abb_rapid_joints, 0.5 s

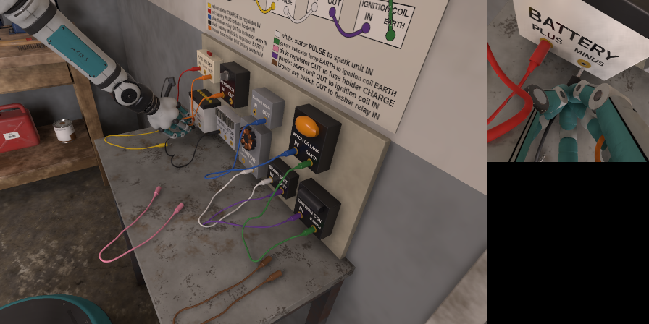R joints -2 27 116 13 -8 116, 710 13 51, 71 -1 -70, -43 -79 -43, 3, tips 0 -8 147, 9 -2 147, 4 8 148, -7 10 145, -11 -4 146. Torso joints 563. Base. Camera 216 -711 553, 59 55 -59, 71 -70 5
MoveAbsJ [-1.8,26.9,115.8,13.3,-8.4,115.6], vmax, fine, tool0;
g_MoveTo 3.2;
Set_thumb [0.0,-7.9,147.4];
Set_index [8.9,-1.8,147.1];
Set_middle [3.9,7.8,148.1];
Set_ring [-6.9,10.2,145.4];
Set_little [-11.2,-4.3,145.8];
Set_torso [562.5];
Set_base [0.0,0.0,0.0];

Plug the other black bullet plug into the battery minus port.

MoveAbsJ [-1.5,27.4,114.7,10.2,-6.8,118.1], vmax, fine, tool0;
g_MoveTo 0.0;
Set_thumb [0.0,2.9,140.6];
Set_index [-4.3,1.3,139.2];
Set_middle [-4.3,-6.2,138.5];
Set_ring [-0.4,0.5,138.9];
Set_little [-0.1,0.4,138.8];
Set_base [-0.1,0.0,0.0];
